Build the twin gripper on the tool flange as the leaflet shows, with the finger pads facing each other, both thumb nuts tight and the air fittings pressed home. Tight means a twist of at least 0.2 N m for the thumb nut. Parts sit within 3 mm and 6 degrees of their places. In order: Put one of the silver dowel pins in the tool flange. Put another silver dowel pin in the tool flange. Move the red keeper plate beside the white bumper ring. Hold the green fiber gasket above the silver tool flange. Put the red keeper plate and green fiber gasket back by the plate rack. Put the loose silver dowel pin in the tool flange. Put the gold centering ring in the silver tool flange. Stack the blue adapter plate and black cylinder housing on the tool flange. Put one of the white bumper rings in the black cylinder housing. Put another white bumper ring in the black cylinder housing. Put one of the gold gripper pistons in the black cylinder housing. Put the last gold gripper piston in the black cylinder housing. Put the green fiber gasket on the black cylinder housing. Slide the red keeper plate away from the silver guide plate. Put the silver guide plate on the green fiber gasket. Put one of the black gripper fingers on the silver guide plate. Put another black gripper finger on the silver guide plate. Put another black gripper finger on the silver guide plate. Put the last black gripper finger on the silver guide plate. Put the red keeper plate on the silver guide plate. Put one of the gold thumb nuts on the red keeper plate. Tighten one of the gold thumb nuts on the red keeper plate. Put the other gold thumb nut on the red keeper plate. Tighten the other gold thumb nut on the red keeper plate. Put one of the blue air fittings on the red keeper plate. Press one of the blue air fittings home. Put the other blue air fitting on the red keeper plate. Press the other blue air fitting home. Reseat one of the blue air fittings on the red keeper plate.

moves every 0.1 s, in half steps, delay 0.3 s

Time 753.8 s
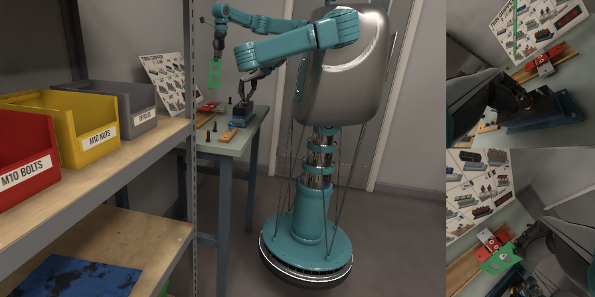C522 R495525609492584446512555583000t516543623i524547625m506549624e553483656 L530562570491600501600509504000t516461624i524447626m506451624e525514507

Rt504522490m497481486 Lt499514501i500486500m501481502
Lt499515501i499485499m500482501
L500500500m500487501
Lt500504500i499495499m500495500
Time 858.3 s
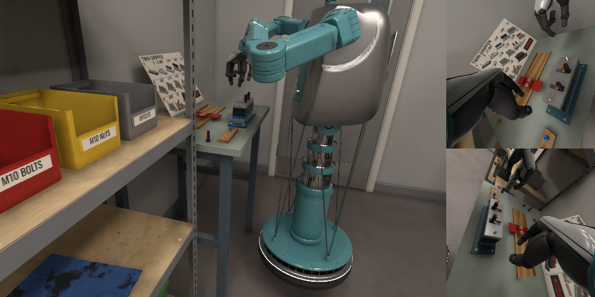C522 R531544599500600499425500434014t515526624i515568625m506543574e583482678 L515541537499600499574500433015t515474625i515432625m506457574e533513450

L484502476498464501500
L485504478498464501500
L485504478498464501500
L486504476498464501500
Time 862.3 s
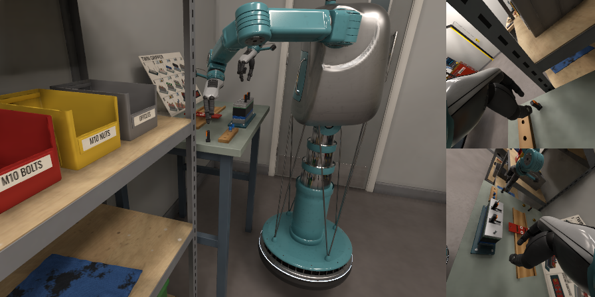C522 R531544599500600499425500434014t515526624i515568625m506543574e583482678 L492566493498600496504504600015t515474625i515432625m506457574e523490463

L499504498500496500500
L499506498502490499500
L498510496503486501500
L498512496504482500500
L497512495504480500500
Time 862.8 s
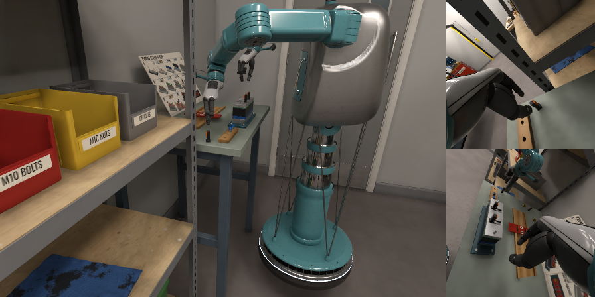C522 R531544599500600499425500434014t515526624i515568625m506543574e583482678 L492567493498600496503504600015t515474625i515432625m506457574e523491463

L497512495504480500500
L498510496503484501500
L498508496502490499500
L499504498502494499500
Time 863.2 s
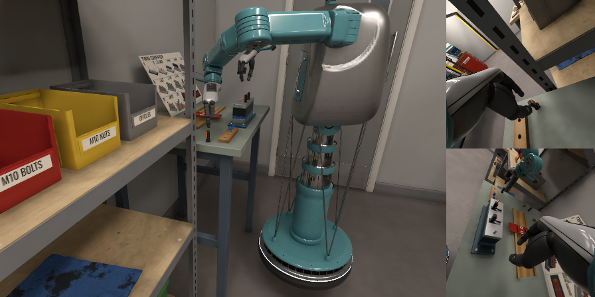C522 R531544599500600499425500434014t515526624i515568625m506543574e583482678 L492569492499600498490501599015t515474625i515432625m506457574e523493463

L500502500
hold
hold
L501504502
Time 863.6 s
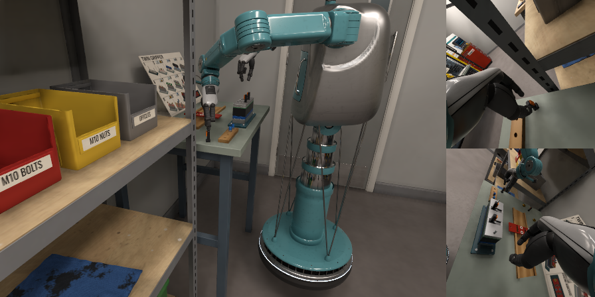C522 R531544599500600499425500434014t515526624i515568625m506543574e583482678 L491571492499600500481500598015t515474625i515432625m506457574e523495463

L501508502499502498500
L501514502
L500520500
L500520500
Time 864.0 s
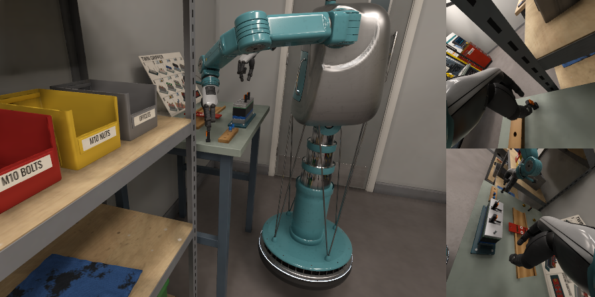C522 R531544599500600499425500434014t515526624i515568625m506543574e583482678 L491572492499600500481500598015t515474625i515432625m506457574e523495463

L500516500
L500510500
hold
L500500500
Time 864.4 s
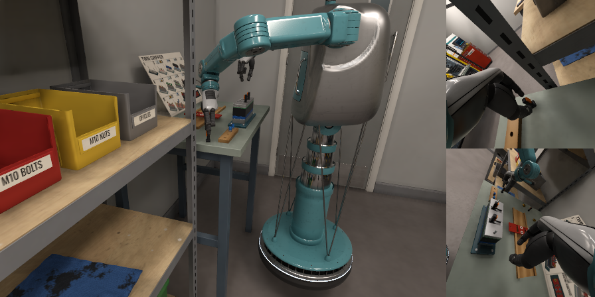C522 R531544599500600499425500434014t515526624i515568625m506543574e583482678 L491576492500600500481500598015t515474625i515432625m506457574e523497464

Lt500497500i500503500
Lt500495500i500505500
Lt500495500i500505500
Lt499495500i500506500
Lt499496500i500506500
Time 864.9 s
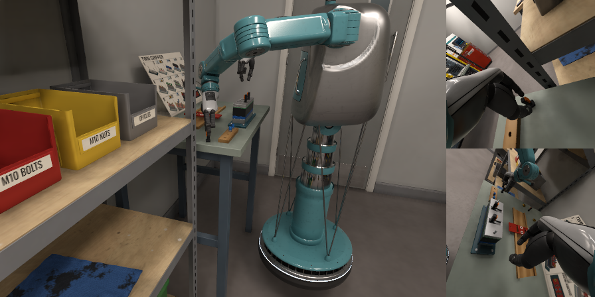C522 R531544599500600499425500434014t515526624i515568625m506543574e583482678 L491577492500600500481500598012t515472625i515434626m506457574e523498464

Lt500495500i501506500
Lt500495500i501506500
Lt500495500i501506500
Lt500497499i500504499
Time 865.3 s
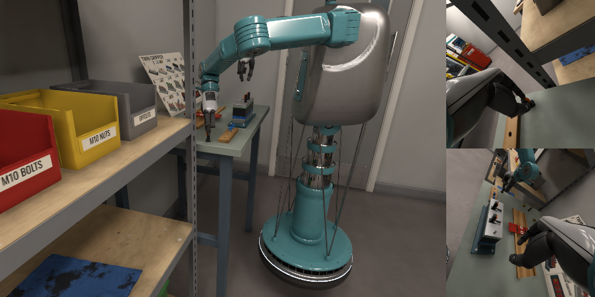C522 R531544599500600499425500434014t515526624i515568625m506543574e583482678 L491576492500600500481500598004t515467625i515440626m506457574e523498464

Lt501494498i501508497m500500497
Lt501491496i501510495
Lm500500497
Lt501488497i502510497m500500497
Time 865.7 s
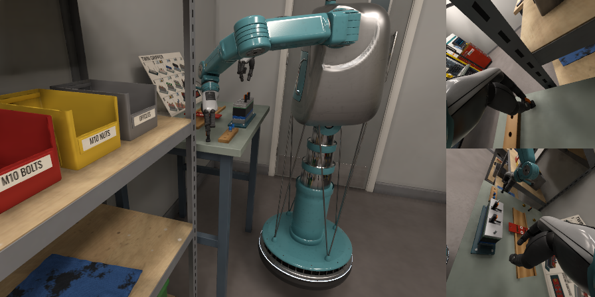C522 R531544599500600499425500434014t515526624i515568625m506543574e583482678 L491576492500600500481500598002t515466625i516443626m506456574e523498464

Lt501489497m500500497
Lm500500497
hold
L500496500i501511496m500500497
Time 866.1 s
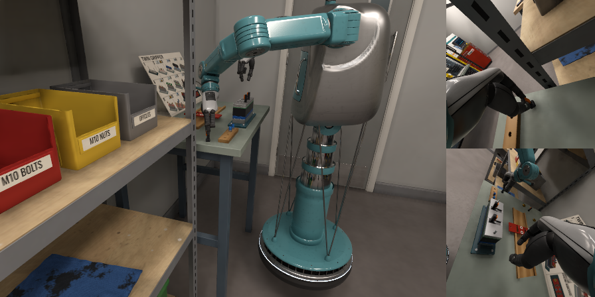C522 R531544599500600499425500434014t515526624i515568625m506543574e583482678 L491577492500600500481500598000t515465624i516443626m506456570e523498464

L500492500
L501484502
L501478502m500500497e497482499
L501480502
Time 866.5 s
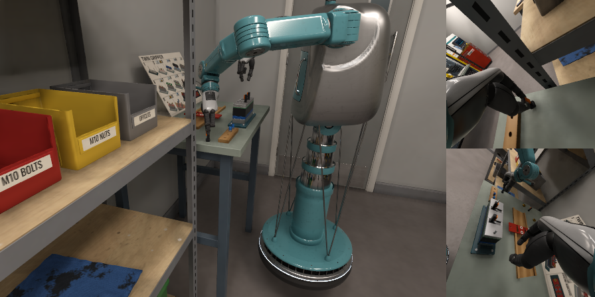C522 R531544599500600499425500434014t515526624i515568625m506543574e583482678 L491576492500600500482500598000t515465624i516443626m506456567e523498464

L501482502500502500500
L502480504500510500500m500499498
L503476505500520500500
L502472508498530501500
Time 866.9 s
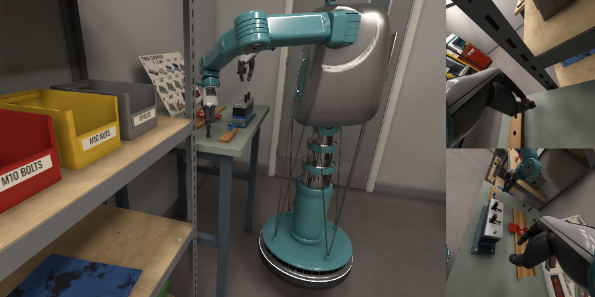C522 R531545599500600499425500434014t515526624i515568625m506543574e583482678 L492572492500600500482500598000t515465624i516443626m506456564e523495464

L503472512497536499500
L504474513499538498500
L503474512500538500500
L504474513500538500500
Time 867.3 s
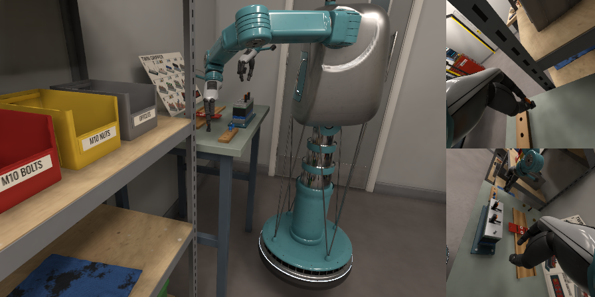C522 R531544599500600499425500434014t515526624i515568625m506543574e583482678 L492567494499600499499501600001t515465624i516443626m506455563e523492462

L507476514500538500500e505474491
L507476514500536500500
L506478517499536498500
L507478519499538498500
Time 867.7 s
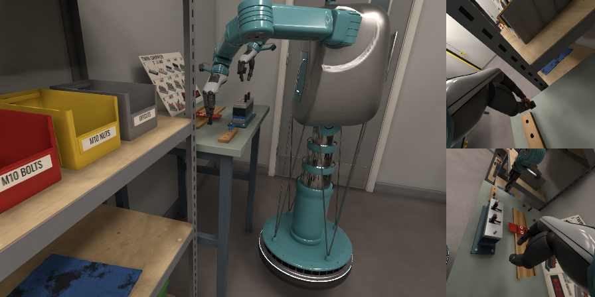C522 R531544599500600499425500434014t515526624i515568625m506543574e583482678 L493561497499600499528501596001t515465624i516443626m506455563e524487460

L507478519500538500500
L509480518500538500500
L508480521500538500500e505478493
Re500498500 L509482522499536498500
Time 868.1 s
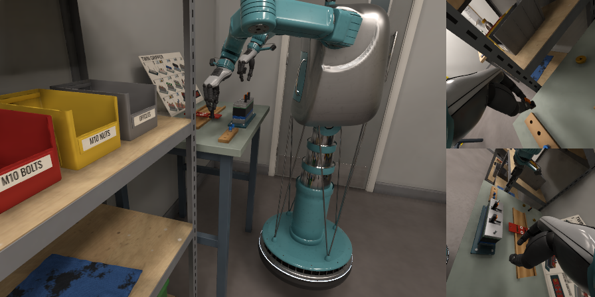C522 R531544599500600499425500434014t515526624i515568625m506543574e583482678 L495556501500600499554501584001t515465624i516443626m506455563e525482458

L509482522497536499500
L509480522500538500500
L512488521499538498500
L509486522500538500500
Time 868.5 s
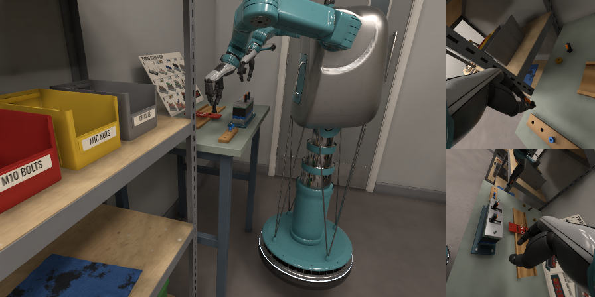C522 R530544599500600499425499434014t515526624i515568625m506543574e583482678 L496551506499600498578502563001t515465624i516443626m506455563e527476456

L508486525500538500500
L509486524499536498500
L511486523499536498500
L509488524500538500500
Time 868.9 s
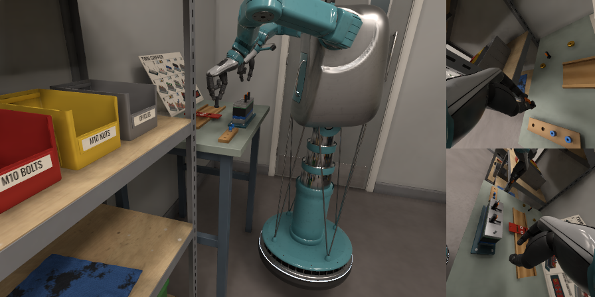C522 R531545599500600499425500434014t515526624i515568625m506543574e583482678 L498549510499600498591502541001t515465624i516443626m506455563e528475454

L509488524500538500500
L509488524499538498500
L512490525501538497500e509488491
Re500500500 L510492526501536497500
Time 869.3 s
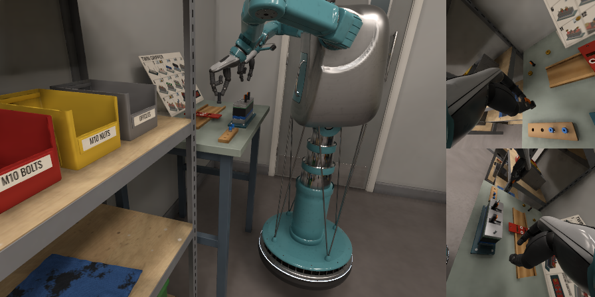C522 R531544599500600499425500434014t515526624i515568625m506543574e583482678 L501546515499600497599502514001t515465624i516443626m506455563e530474452

L509492524499536498500
L509494524499538498500
L510490526500538500500
L512492525500538500500e505492496
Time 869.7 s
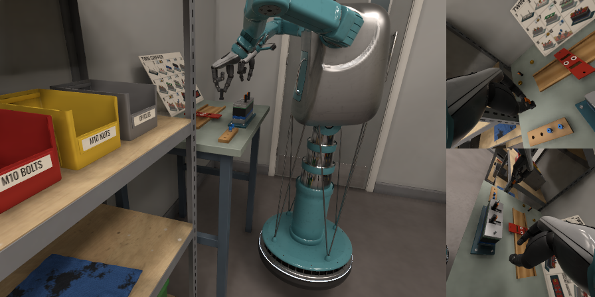C522 R531545599500600499425500434014t515526624i515568625m506543574e583481678 L503544521500600497599500486001t515465624i516443626m506455563e532472450

Re500500500 L512492525499538498500
L512496525501538497500
L512498525501536497500
L510494526499536498500
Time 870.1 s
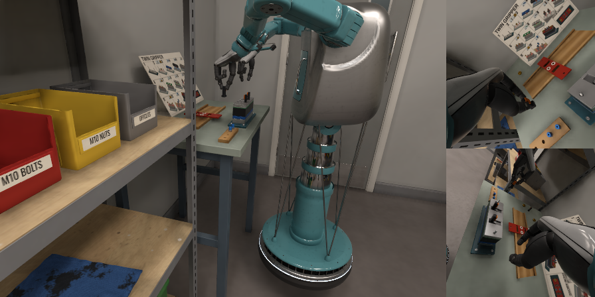C522 R531544599500600499425499434014t515526624i515568625m506543574e583481678 L506542527499600496589499455001t515465624i516443626m506455563e533470448

L513494527499538498500e500488509
Re500500500 L513496527499538498500
L510496526499538498500
L510496526502538499500
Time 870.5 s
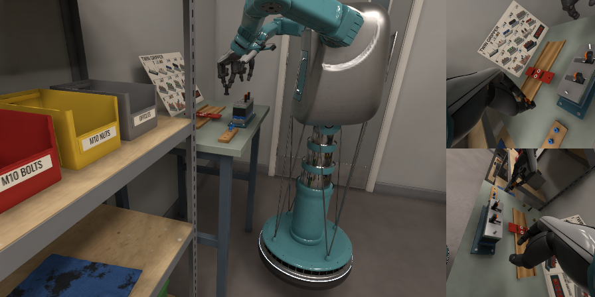C522 R531544599500600499425500434014t515526624i515568625m506543574e583482678 L508541532499600496575498434001t515465624i516443626m506455563e533470448

L514502524501538497500
L512500525499538498500
L510500526499538498500
L513500527499536498500
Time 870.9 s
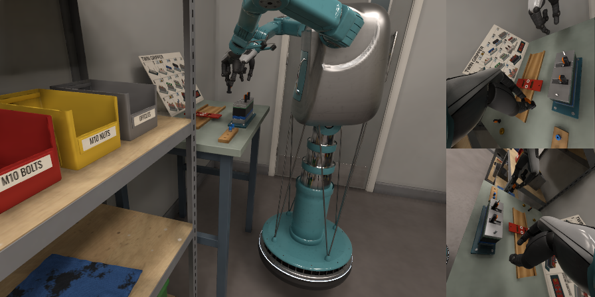C522 R531544599500600500425500434014t515526624i515568625m506543574e583482678 L511541538499600496553497415001t515465624i516443626m506455563e532468451

L513502527499536498500
L513504527499538498500
L512504525499538498500
L514506524499538498500
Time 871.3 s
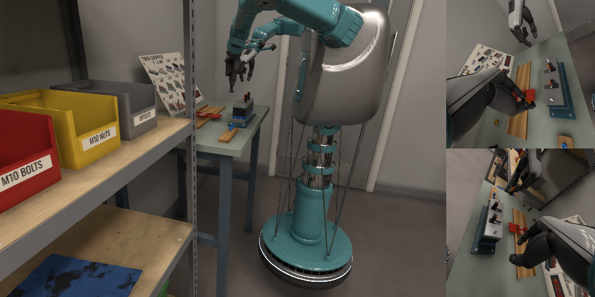C522 R531544599500600500425500434014t515526624i515568625m506543574e583482678 L513541544499600495528495404001t515465624i516443626m506455563e530467455

L514506524499538498500
L514508524499538498500
L513510523499538498500
L512514521499532498500e485520529
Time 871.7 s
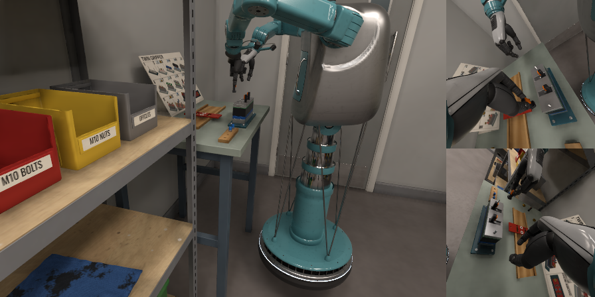C522 R531544599500600500425500434014t515526624i515568625m506543574e583482678 L516542549499600494500494400001t515465624i516443626m506455563e527471460

Re500500500 L512516521500522500500
L512518516500512500500
L511516514
L508516507
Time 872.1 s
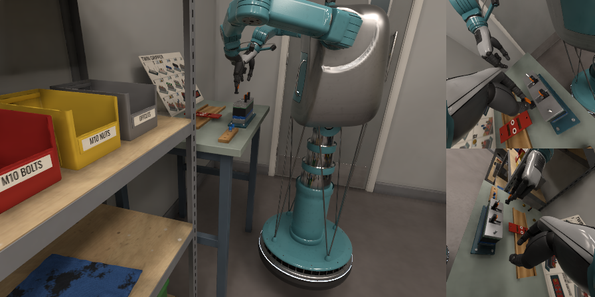C522 R531545599500600499425500434014t515526624i515568625m506543574e583483678 L519545554499600494474494404001t515465624i516443626m506455563e523477466

hold
L500500500
hold
L500500500
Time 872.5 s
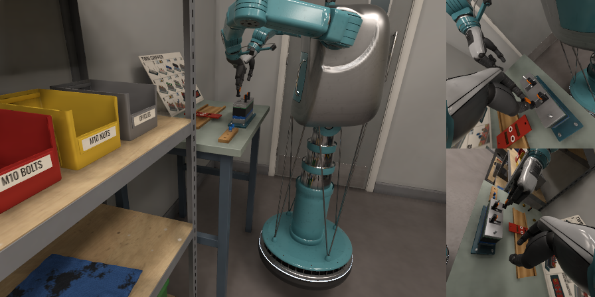C522 R531545599500600499425500434014t515526624i515568625m506543574e583482678 L521548557499600494471494405001t515465624i516443626m506455563e522479470

L501506502
L503510501
L503508501
hold
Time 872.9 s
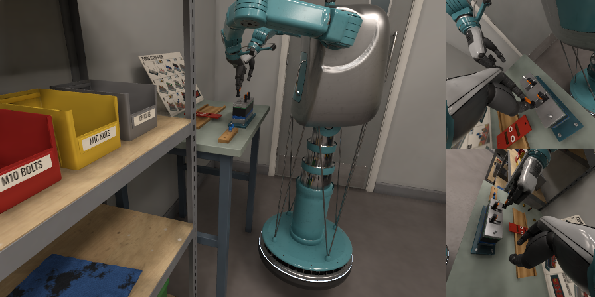C522 R531544599500600499425500434014t515526624i515568625m506543574e583482678 L521548557499600494471494404001t515465624i516443626m506455563e522479469

hold
hold
L502500499502500499500
L503500496506498499500
L505502496510498497500
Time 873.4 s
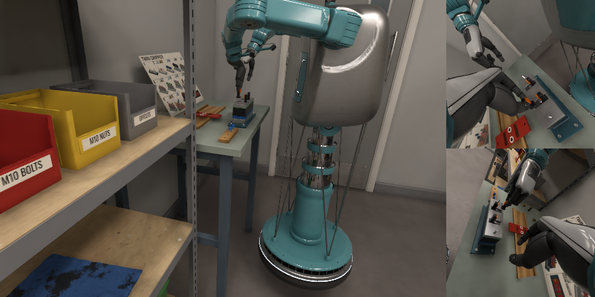C522 R531544599500600499425500434014t515526624i515568625m506543574e583482678 L521549557499600494471494404001t515465624i516443626m506455563e522479470

L505506496510498497500
L503510496506500499500
L501510497504500500500
L501510497
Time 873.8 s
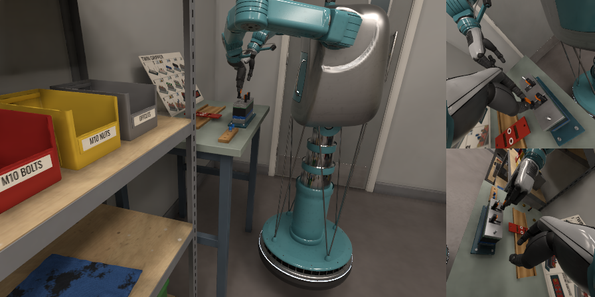C522 R531544599500600499425500434014t515526624i515568625m506543574e583482678 L522550556500600499472499404001t515465624i516443626m506455563e522481467

L500510500
hold
hold
hold
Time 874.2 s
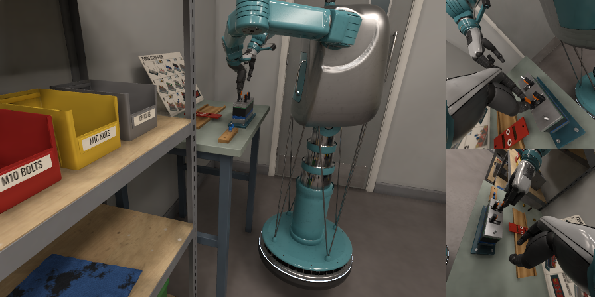C522 R531544599500600499425500434014t515526624i515568625m506543574e583482678 L522552556500600502472502404001t515465624i516443626m506455563e522484465

hold
L501500502
L501502502
L500504500
L500504500
L500504500
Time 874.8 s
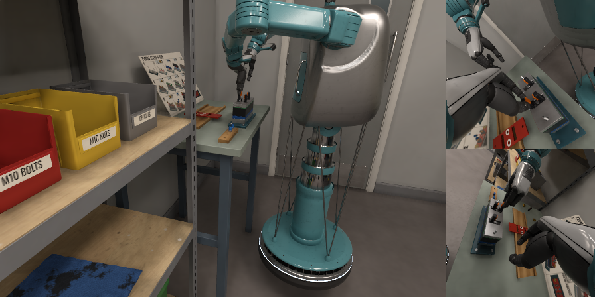C522 R531544599500600499425500434014t515526624i515568625m506543574e583482678 L522552556500600502472502404001t515465624i516443626m506455563e522484466

L500504500
hold
L500504500
hold
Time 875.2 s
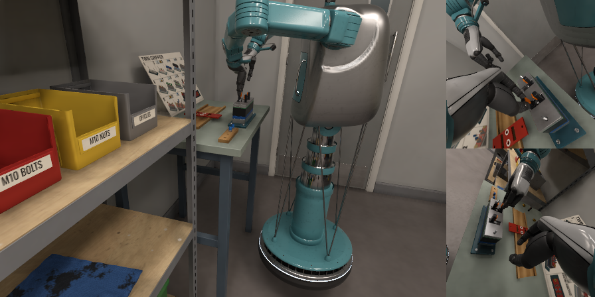C522 R531544599500600499425500434014t515526624i515568625m506543574e583482678 L522553557500600502472502404001t515465624i516443626m506455563e522484466

L500504500
hold
hold
hold
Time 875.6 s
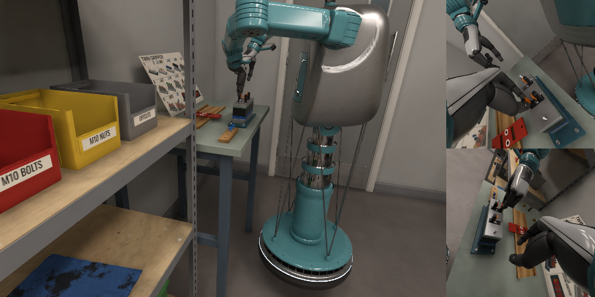C522 R531544599500600499425500434014t515526624i515568625m506543574e583482678 L522554557500600502472502404001t515465624i516443626m506455563e522485466

L499502498
hold
L500504500
L500504500t501492498i501508497
Lt500497499i500503499
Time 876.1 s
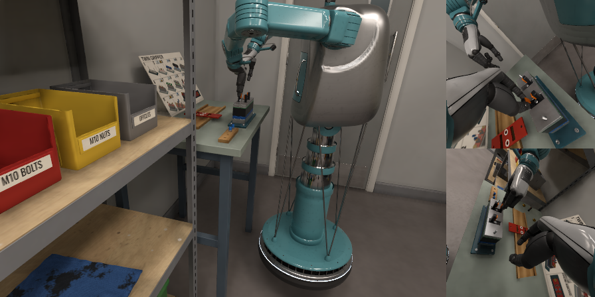C522 R531544599500600499425500434014t515526624i515568625m506543574e583482678 L522555556500600502472502404001t515465624i516443626m506455563e522485466

Lt500501500i500499500
Lt500501500i500499500
Lt500502500i500498500
Lt500502500i500498500
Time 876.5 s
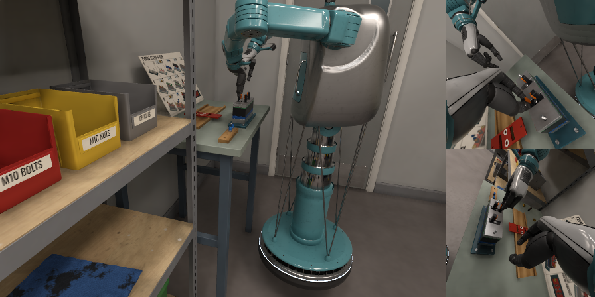C522 R531544599500600499425500434014t515526624i515568625m506543574e583482678 L522555556500600502472502404002t515465624i516442626m506455563e522485466

Lt500506500i499494500m500500502
Lt500507500i499491500m500499504
Lm500500505
Li500496500m500502508
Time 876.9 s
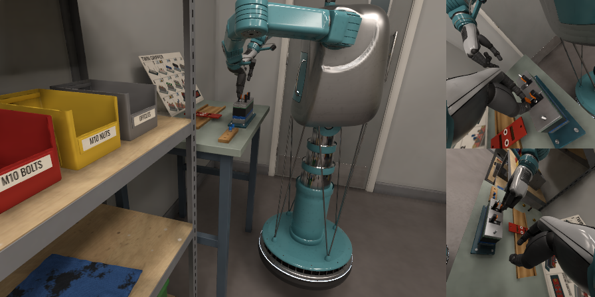C522 R531544599500600499425500434014t515526624i515568625m506543574e583482678 L522555556500600502472502404006t515468625i516440626m506455563e522485466

Lm500502506
Lm500500503
Lm500500502
L500496500m500500502
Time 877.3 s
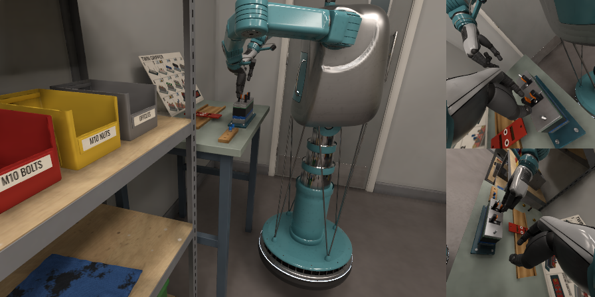C522 R531544599500600499425500434014t515526624i515568625m506543574e583482678 L522555556500600502472502404015t515474625i515432626m506457571e522485466

L500490500m500500502
L500480500m500500502
L500474500
L500470500
L500470500
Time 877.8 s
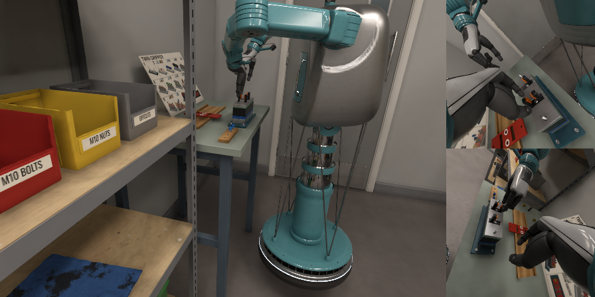C522 R531544599500600499425500434014t515526624i515568625m506543574e583482678 L522554556500600502472502404015t515474625i515432626m506457573e522485466

L500482500
hold
hold
B500500501
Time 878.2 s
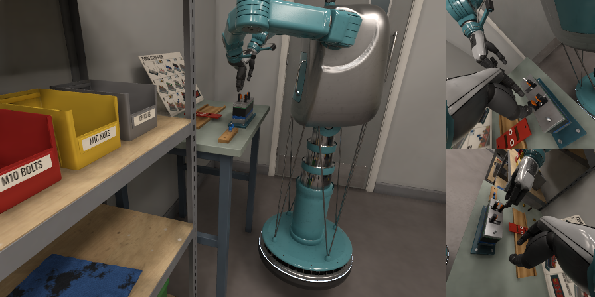C522 R531544599500600499425500434014t515526624i515568625m506543574e583482678 L522548556500600502472502404015t515474625i515432626m506457574e523482465

B501501509
B503504523
B505506539
B507507553
B508509562
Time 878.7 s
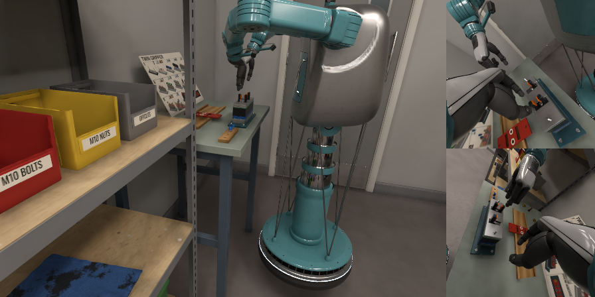C522 R529544597500600499426499432014t515526624i515568625m506543574e578482676 L522547555500600502474502403015t515474625i515432626m506457574e525482461

B508510566
B508509565
B507508561
B506508552
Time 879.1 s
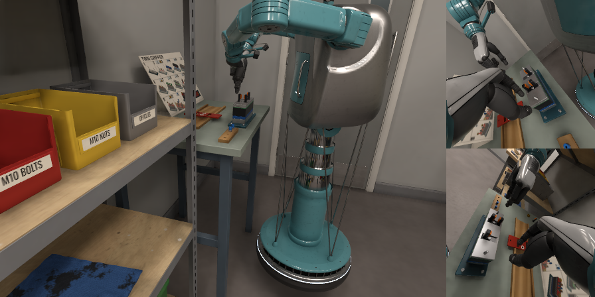C522 R520545581500600499437500422014t515526624i515568625m506543574e559482668 L519547538500600502488502401015t515474625i515432626m506457574e534482447

B505506540
B503503524
B501501509
L500498504
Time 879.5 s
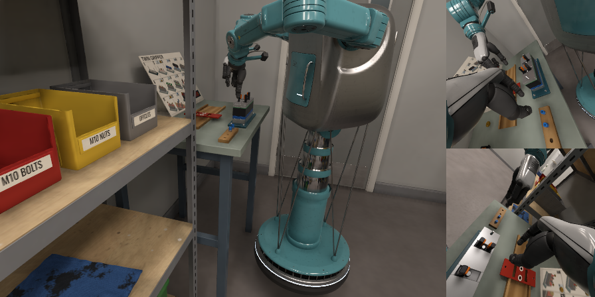C522 R511544559500600500453500412014t515526624i515568625m506543574e533482651 L518547516499600502507502400015t515474625i515432626m506457574e551482430

hold
hold
R497500499
R487500495500502500500 L500500496500498500500
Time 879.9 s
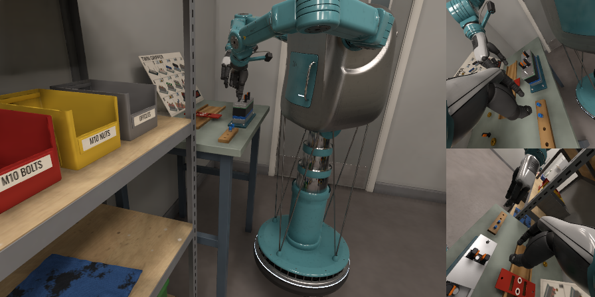C522 R510544553500600500457500410014t515526624i515568625m506543574e528482646 L519547511499600502512502401015t515474625i515432626m506457574e555482427

R474500488500504500500 L501500488500494500500
R458500482500506500500 L499500479500492500500
R445500478500506500500 L499500474500490500500
R440502476500508500500 L499502474499488498500
